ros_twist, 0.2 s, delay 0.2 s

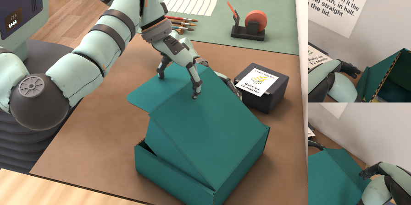R 533 -89 195, -3 1 -100, 94 -34 -4, 80, tips 14 -6 102, 18 86 105, 3 87 105. L 624 2 90, 22 -93 -29, -97 -23 0, 78, tips 12 6 104, 18 -85 105, 3 -84 105. Base. Camera 657 -693 642, -22 74 -63, 96 28 0

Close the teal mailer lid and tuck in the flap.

right_twist: {linear: {x: 0.006, y: -0.001, z: -0.024}, angular: {x: -0.06, y: -0.17, z: -0.05}}
right_gripper: {position: 0.079}
right_thumb: {thumb_x: 0.000, thumb_y: 0.000, thumb_z: 0.000}
right_index: {index_x: 0.000, index_y: 0.000, index_z: 0.000}
right_middle: {middle_x: 0.000, middle_y: 0.000, middle_z: 0.000}
left_twist: {linear: {x: 0.000, y: 0.000, z: 0.000}, angular: {x: 0.00, y: 0.00, z: 0.00}}
left_gripper: {position: 0.078}
left_thumb: {thumb_x: 0.000, thumb_y: 0.000, thumb_z: 0.000}
left_index: {index_x: 0.000, index_y: 0.000, index_z: 0.000}
left_middle: {middle_x: 0.000, middle_y: 0.000, middle_z: 0.000}
cmd_vel: {linear: {x: 0.000, y: 0.000}, angular: {z: 0.00}}
